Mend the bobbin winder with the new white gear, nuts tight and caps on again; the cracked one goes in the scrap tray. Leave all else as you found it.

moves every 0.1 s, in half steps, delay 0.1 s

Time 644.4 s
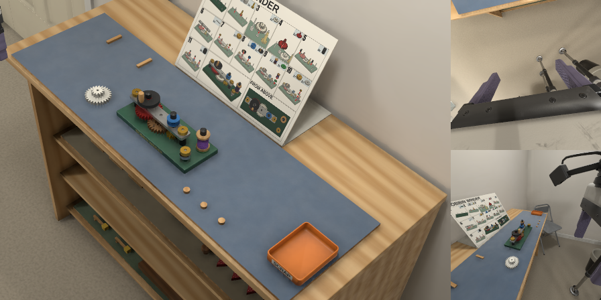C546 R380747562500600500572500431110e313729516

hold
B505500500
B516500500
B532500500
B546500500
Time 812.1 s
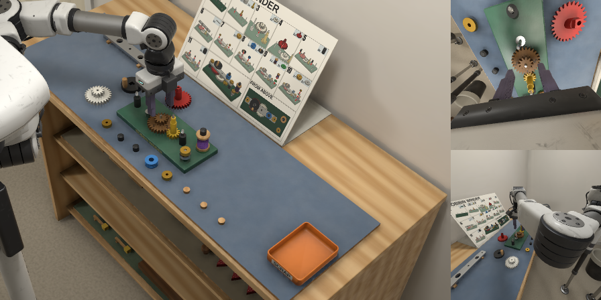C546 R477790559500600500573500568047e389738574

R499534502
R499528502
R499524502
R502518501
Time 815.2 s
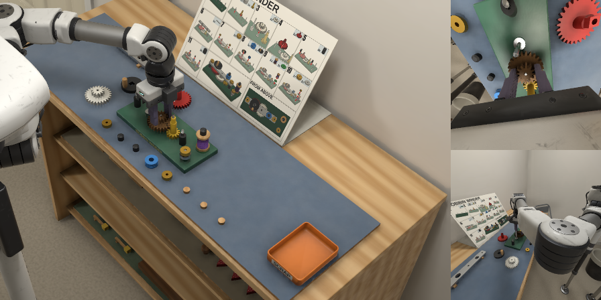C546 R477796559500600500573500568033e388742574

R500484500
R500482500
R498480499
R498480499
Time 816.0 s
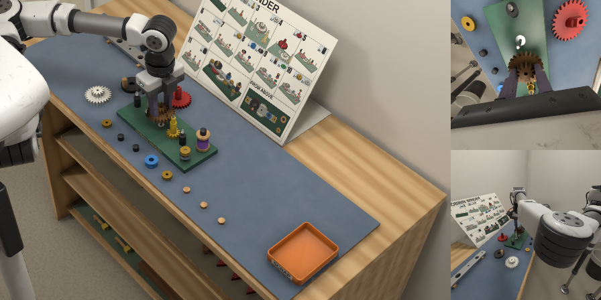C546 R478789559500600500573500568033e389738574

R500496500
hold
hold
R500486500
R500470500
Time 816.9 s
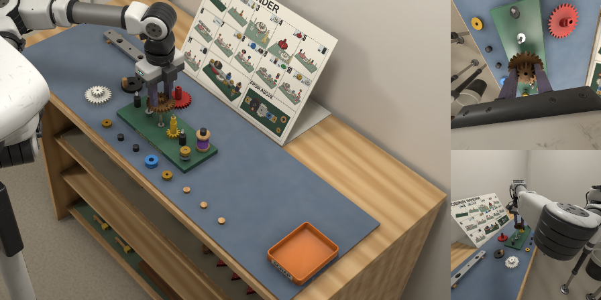C546 R478779559500600500573500568033e389733574

R542476452
R553494438
R564504428
R569504425e592496500
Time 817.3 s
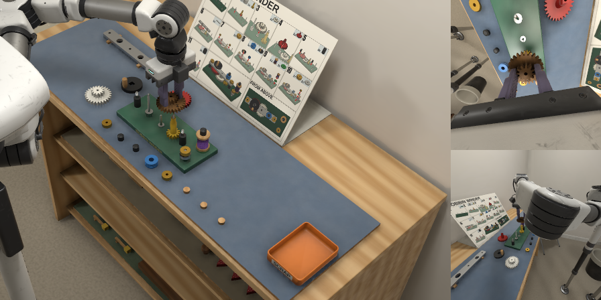C546 R486774550500600500573500568033e400728575

R570500423
R567496423
R566498422
R566502422
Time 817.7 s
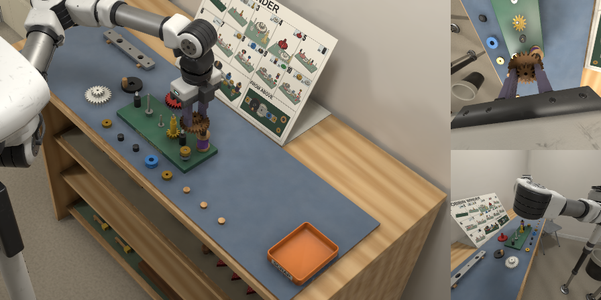C546 R501774534500600500573500568033e421726574

R566504422
R566504422
R567502423
R566500425
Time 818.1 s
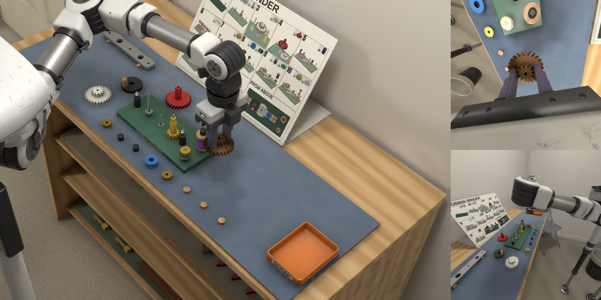C546 R515774517499600500573500568033e441723568

R567502423
R568504419
R568504419
R569504422
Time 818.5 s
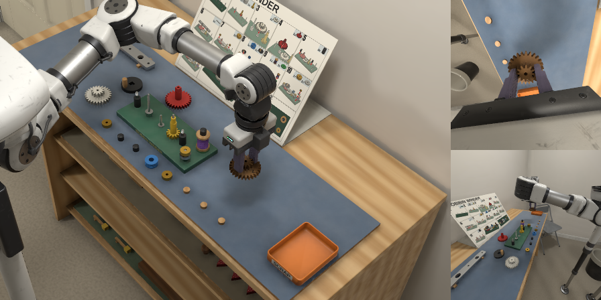C546 R529775500499600500573500568033e460722557

R565502426
R561504428
R557508433
R552514439
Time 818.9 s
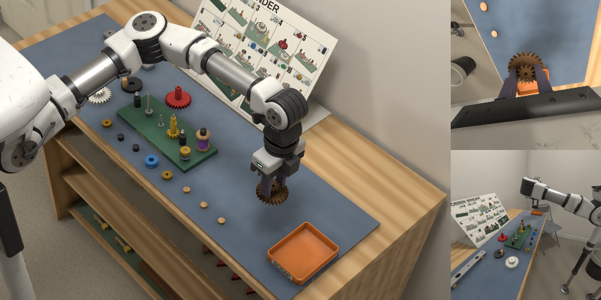C546 R543776484499600500573500568033e475723543

R546522447
R539530452
R534536458
R529540464
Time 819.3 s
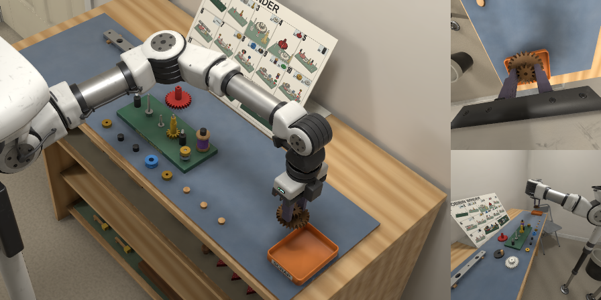C546 R554780472500600500573500568033e485726530

R521542474
R517542483
R513538490
R510532490
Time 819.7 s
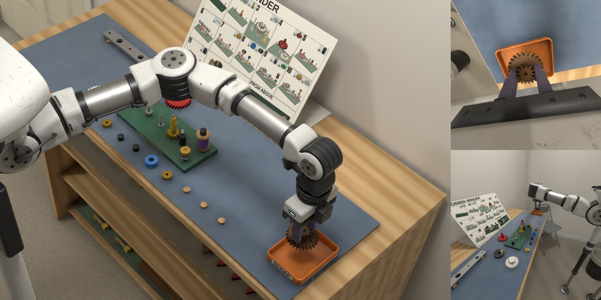C546 R559789467500600500573500568033e489731524

R508526491
R505522494
R503512497
hold
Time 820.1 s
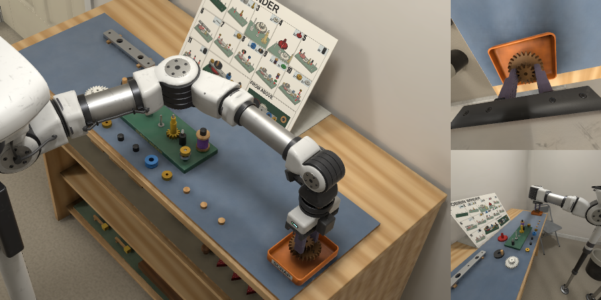C546 R560795465500600500573500568033e490734522

hold
R500504500
R500510500
R502516501
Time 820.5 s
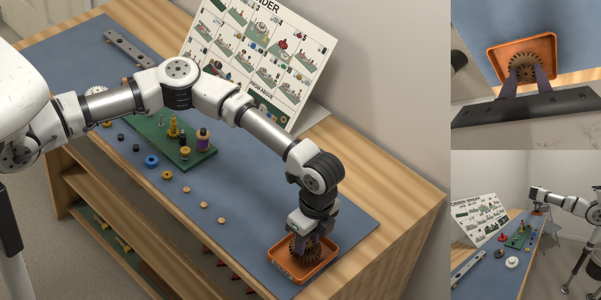C546 R561796465500600500573500568033e491734521

R500518503
R500518503
R500516503
R500516503
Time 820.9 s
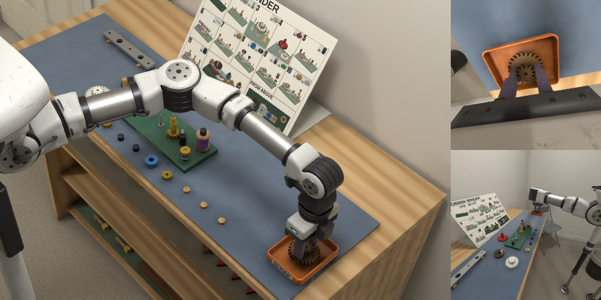C546 R561800465500600500573500568033e491736522

R497514503
R499508502
hold
R500502500
hold
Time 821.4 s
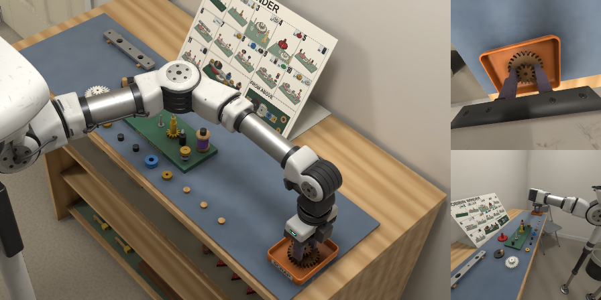C546 R561802466500600500573500568033e491737522

hold
R500504500
hold
hold
R500506500500500500514
R500506500500500500512
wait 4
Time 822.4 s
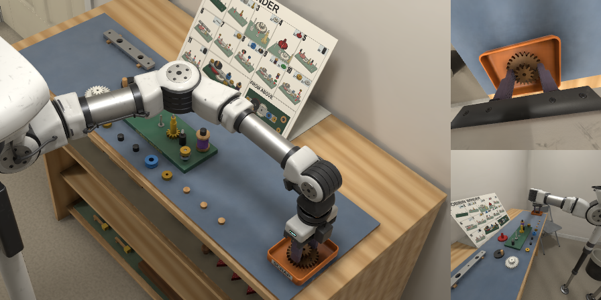C546 R561802466500600500573500568045e491737522

hold
R500504500500500500500
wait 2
R502488501
R502472501
R502454501
R499442502
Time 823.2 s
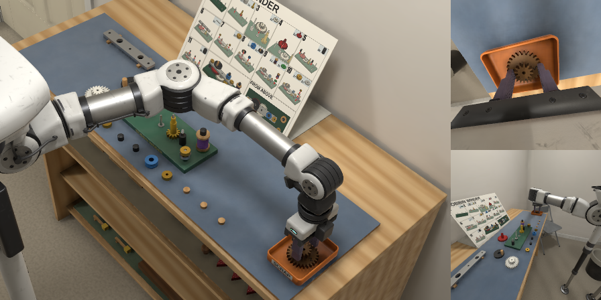C546 R561800466500600500573500568045e491736522

R493430505
R486422511
R469422529
R451432548
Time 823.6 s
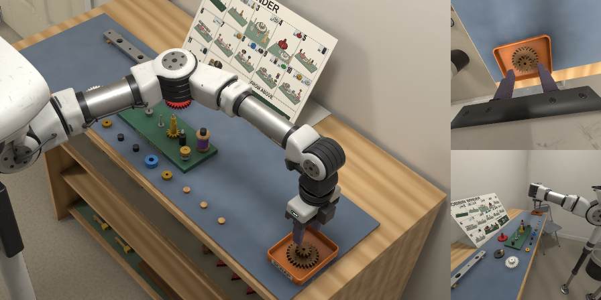C546 R559786467500600500573500568045e489729524

R437456562e451480576
R428482570
R424498575
R420502577
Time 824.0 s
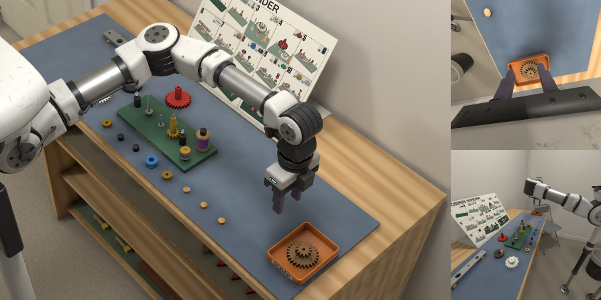C546 R547776479501600500573499568045e479724538

R418500578
R418496578
R418498578
R420500579
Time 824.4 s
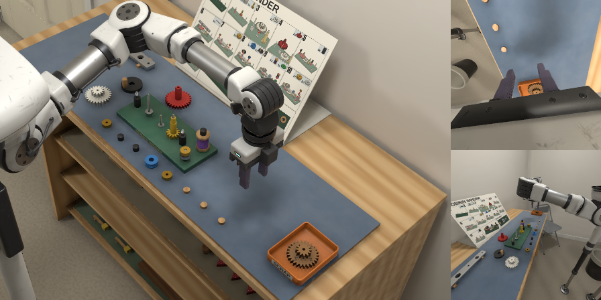C546 R530775495501600500573499568045e462722555

R423500576
R424500575499500502504
R423502576
R422502581
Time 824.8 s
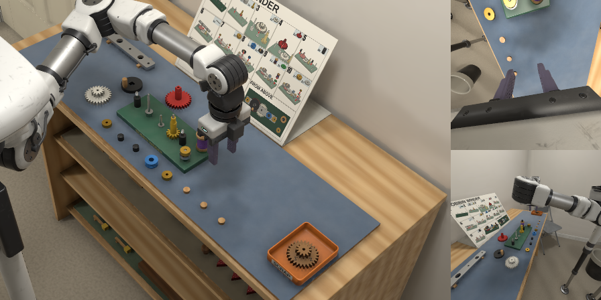C546 R513775511501600500573499568045e442723567

R421504578502500501497
R421506575e395520525
R420502579
R418500582
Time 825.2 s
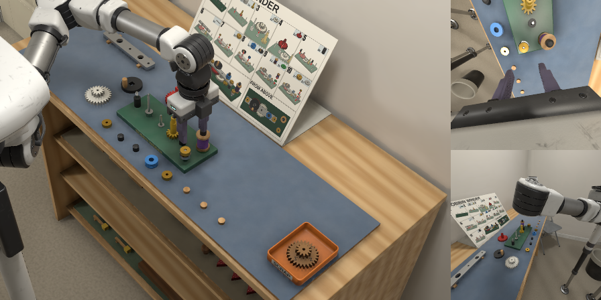C546 R496776527501600500573499568049e419726574

R419498581
R420498577
R423498576
R423498576e398500476
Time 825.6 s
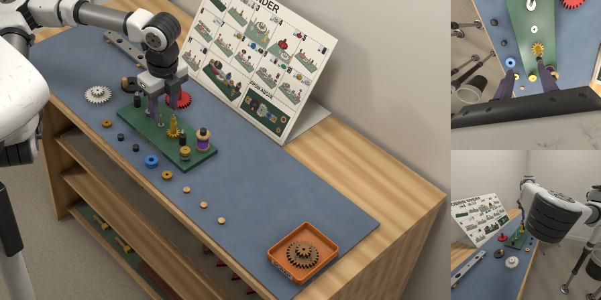C546 R478776544501600500573499568046e394730574

R421500578e398486466
R418500578
R417500577
R420500577e422510463
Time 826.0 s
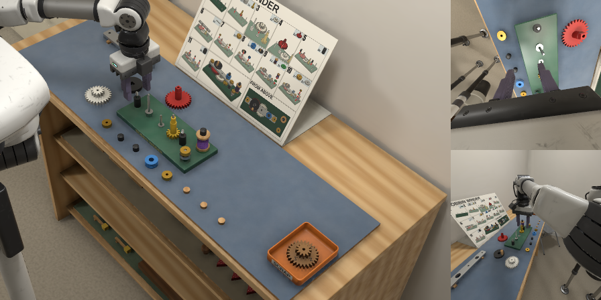C546 R461775561500600500573499568046e372730568

R424500577e432482457
R428502578e443478459
R431514573
R438530563
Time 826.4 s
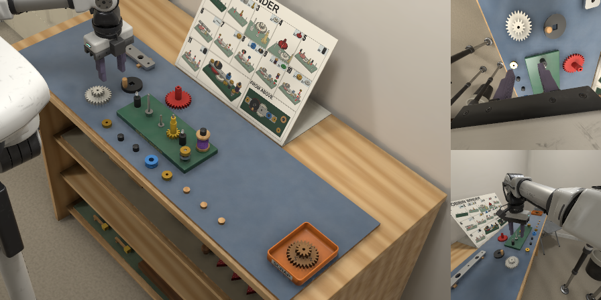C546 R445775577500600500573500568046e357729559

R453546545
R470558527
R484562513
R493562505
